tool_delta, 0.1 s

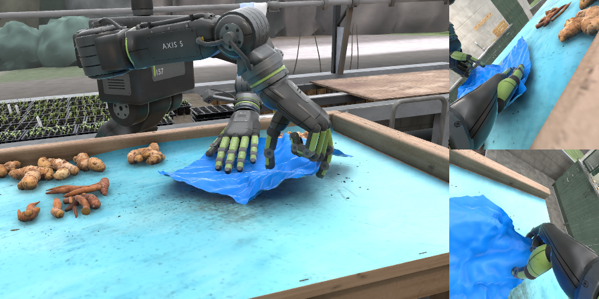R 104 221 585, -12 99 4, 96 13 -26, 44, tips 15 6 125, 15 85 126, 6 43 74, -10 40 66, -21 40 59. L 8 314 814, -4 98 -21, 24 22 95, 30, tips 55 -104 74, 26 -142 98, 4 -154 101, -17 -143 99, -39 -123 85. Camera 1181, -1 31 95, 100 5 0

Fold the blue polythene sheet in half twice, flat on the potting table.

R500499495499500500495t500504500i500496500m500500500r500500500l500500500 L500500501499500500499t500500501i501501501m500501501r500501500l500501501
